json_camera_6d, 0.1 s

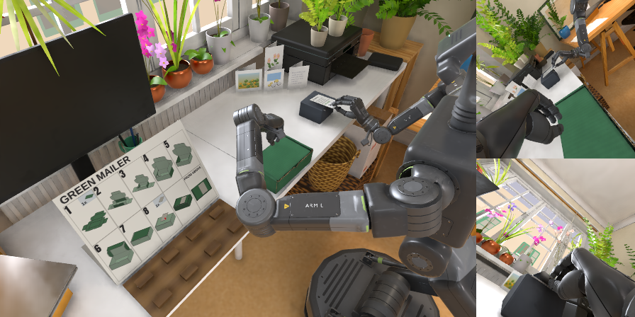R 413 -225 1360, -74 -28 61, -18 -79 -58, 0, tips 15 42 124, 20 53 125, 3 52 125, -12 50 121, -27 50 110. L 128 -64 1130, 11 60 79, -62 67 -42, 7, tips 15 -36 125, 21 -57 126, 4 -58 125, -13 -58 122, -28 -60 109. Base. Camera 1609, -2 -72 -69
{"right": {"position": [0.413, -0.225, 1.360], "rotation": [-0.649, 0.540, -0.536, -0.183, -0.795, -0.579], "gripper": 0.000, "thumb": [0.015, 0.042, 0.124], "index": [0.020, 0.053, 0.125], "middle": [0.003, 0.052, 0.125], "ring": [-0.012, 0.050, 0.121], "little": [-0.027, 0.050, 0.110]}, "left": {"position": [0.128, -0.064, 1.130], "rotation": [0.780, 0.443, -0.443, -0.617, 0.666, -0.419], "gripper": 0.007, "thumb": [0.015, -0.036, 0.125], "index": [0.021, -0.057, 0.126], "middle": [0.004, -0.058, 0.125], "ring": [-0.013, -0.058, 0.122], "little": [-0.028, -0.060, 0.109]}, "base": [0.000, 0.000, 0.000]}

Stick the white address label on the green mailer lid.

{"right": {"position": [0.417, -0.234, 1.345], "rotation": [-0.649, 0.539, -0.537, -0.182, -0.795, -0.578], "gripper": 0.000, "thumb": [0.017, 0.063, 0.114], "index": [0.020, 0.043, 0.120], "middle": [0.004, 0.044, 0.122], "ring": [-0.012, 0.049, 0.121], "little": [-0.027, 0.050, 0.110]}, "left": {"position": [0.128, -0.064, 1.130], "rotation": [0.780, 0.443, -0.443, -0.617, 0.666, -0.420], "gripper": 0.007, "thumb": [0.015, -0.036, 0.125], "index": [0.021, -0.058, 0.126], "middle": [0.004, -0.058, 0.125], "ring": [-0.013, -0.058, 0.122], "little": [-0.028, -0.061, 0.109]}, "base": [0.000, 0.000, 0.000]}
